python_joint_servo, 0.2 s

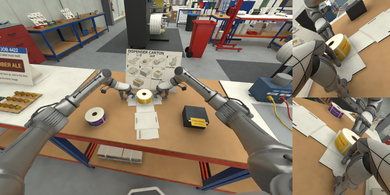R joints 50 38 -36 74 97 -74 -60, 704 -162 867, 1 18 -98, 2 98 18, 20, tips 16 26 122, 17 76 123, 7 47 80, -11 43 71. L joints 56 31 -41 73 96 -70 -55, 710 63 878, 0 -20 -98, 0 98 -20, 20, tips 16 -25 122, 17 -76 124, 7 -47 80, -11 -44 71. Torso joints 726. Base. Camera 139 -8 1428, 72 -7 -69, -9 -100 0
right.servo_j([0.880, 0.656, -0.620, 1.299, 1.690, -1.300, -1.046])
right.gripper.move(0.020)
right.move_thumb(0.016, 0.026, 0.122)
right.move_index(0.017, 0.076, 0.123)
right.move_middle(0.007, 0.047, 0.080)
right.move_ring(-0.011, 0.043, 0.071)
left.servo_j([0.969, 0.537, -0.710, 1.269, 1.677, -1.220, -0.966])
left.gripper.move(0.020)
left.move_thumb(0.016, -0.025, 0.122)
left.move_index(0.017, -0.076, 0.124)
left.move_middle(0.007, -0.047, 0.080)
left.move_ring(-0.011, -0.044, 0.071)
torso.move(0.726)
base.move(0.000, 0.000, 0.000)

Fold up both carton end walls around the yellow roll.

right.servo_j([0.879, 0.653, -0.622, 1.304, 1.687, -1.296, -1.040])
right.move_thumb(0.015, 0.025, 0.122)
right.move_index(0.017, 0.076, 0.124)
right.move_middle(0.007, 0.047, 0.081)
left.move_thumb(0.016, -0.026, 0.122)
left.move_middle(0.006, -0.047, 0.080)
